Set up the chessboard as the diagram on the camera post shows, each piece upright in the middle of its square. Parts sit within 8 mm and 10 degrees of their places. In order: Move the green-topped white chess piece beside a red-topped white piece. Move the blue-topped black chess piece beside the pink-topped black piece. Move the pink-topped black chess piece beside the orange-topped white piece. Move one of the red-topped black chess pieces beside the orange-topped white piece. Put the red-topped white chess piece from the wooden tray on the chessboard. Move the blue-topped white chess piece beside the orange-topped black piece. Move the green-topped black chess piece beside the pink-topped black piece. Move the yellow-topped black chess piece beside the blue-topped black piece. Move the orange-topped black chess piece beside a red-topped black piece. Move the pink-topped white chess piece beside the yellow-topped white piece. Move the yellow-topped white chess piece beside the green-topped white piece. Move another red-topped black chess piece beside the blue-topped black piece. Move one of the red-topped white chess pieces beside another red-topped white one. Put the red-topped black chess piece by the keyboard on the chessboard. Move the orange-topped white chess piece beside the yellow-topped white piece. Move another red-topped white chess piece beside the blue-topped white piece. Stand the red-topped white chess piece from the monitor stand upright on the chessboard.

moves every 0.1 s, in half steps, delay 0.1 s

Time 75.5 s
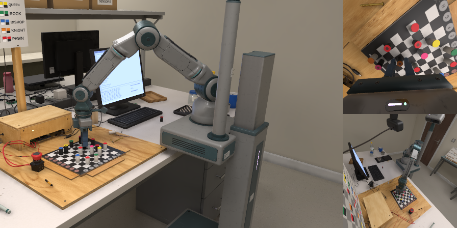C519 R417648565500600500544500410023e480527566

R502460498
R511458487
R525472475e528478483
R535486460e529482473
R544494453
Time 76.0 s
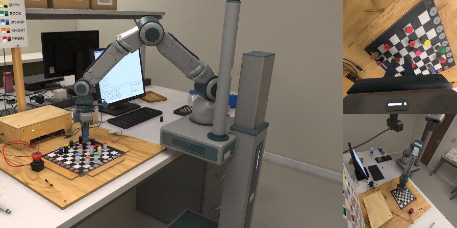C519 R420640562500600500544500410023e486522564

R541504456
R532510465
R516510480
R507504493
R502500500
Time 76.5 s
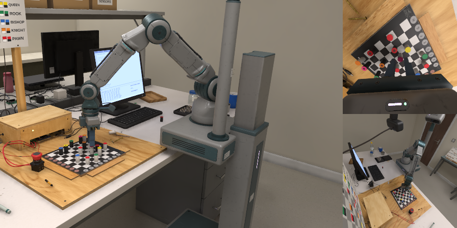C519 R427641553500600500544500410023e489520560

hold
hold
hold
R500514502
R500526502
R500530500
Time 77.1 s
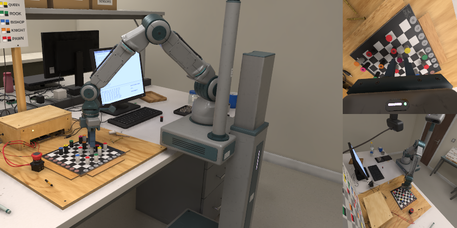C519 R427644553500600500544500410023e488521560

R500524500
hold
R500506500
hold
hold
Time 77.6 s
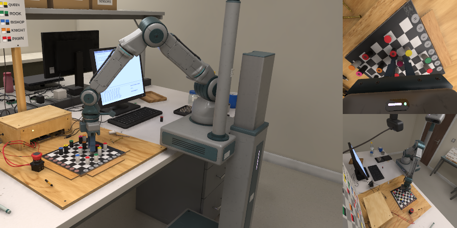C519 R427647553500600500544500410023e487523559

hold
R500498500500500500477
hold
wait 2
R502492500
R502480500
